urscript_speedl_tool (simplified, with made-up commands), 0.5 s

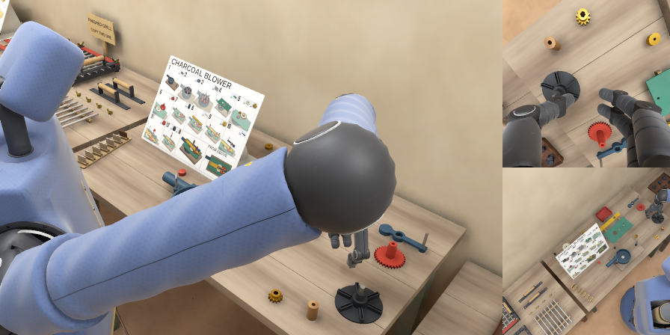R 249 781 832, 0 100 0, -22 0 98, 41, tips 0 -32 176, 15 31 177, -15 31 177. Base. Camera 889, 2 56 83, 100 -4 0

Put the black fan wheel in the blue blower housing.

speedl(in_tool([-0.028, -0.119, 0.016, 0.00, 0.00, 0.00]), a=5)
rq_move(189)
set_thumb([0.000, 0.001, 0.000])
set_index([0.000, -0.001, 0.000])
set_middle([0.000, -0.001, 0.000])
set_base([0.000, 0.000, 0.000])
